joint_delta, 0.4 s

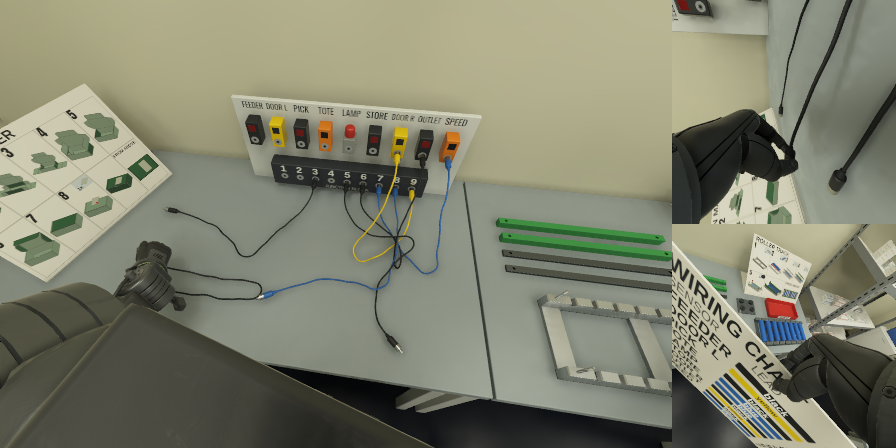R joints 42 112 -43 65 108 -72 -7, 287 -727 1273, -16 11 -98, 83 -52 -19, 0, tips 12 33 104, 18 43 105, 3 43 104, -11 41 102, -24 40 92. L joints -43 29 22 111 -23 -48 21, 251 565 904, -15 73 -67, -97 -23 -3, 3, tips 13 -28 104, 13 -49 105, 6 -38 53, -9 -36 47, -18 -35 43. Torso joints 872. Base. Head 23 54. Camera 117 26 1532, 53 23 -81, 39 -92 0

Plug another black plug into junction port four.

R499501503500500498500500t501530483i497478487m501494497r501495498l500500500 L466579458593546524446497t501485495i502512495m500500500r500500500l500500500 B500500500
